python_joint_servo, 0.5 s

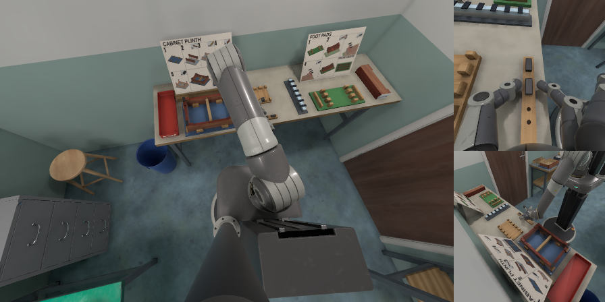R joints -23 65 -18 100 136 -48 71, 586 -140 42, 6 -76 -64, -99 -10 4, 29, tips 0 -27 175, 30 125 157, 0 25 178, -30 125 157. Torso joints 880. Base. Camera -3 154 903, 37 -2 -93, -6 -100 0
arm.servo_j([-0.400, 1.141, -0.312, 1.744, 2.379, -0.831, 1.234])
arm.gripper.move(0.029)
arm.move_thumb(0.000, -0.027, 0.175)
arm.move_index(0.030, 0.125, 0.157)
arm.move_middle(0.000, 0.025, 0.178)
arm.move_ring(-0.030, 0.125, 0.157)
torso.move(0.880)
base.move(0.000, 0.000, 0.000)

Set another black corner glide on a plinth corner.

arm.servo_j([-0.400, 1.156, -0.312, 1.737, 2.373, -0.822, 1.241])
arm.gripper.move(0.008)
arm.move_thumb(0.000, -0.019, 0.176)
arm.move_middle(0.000, 0.013, 0.178)
arm.move_ring(-0.030, 0.124, 0.157)
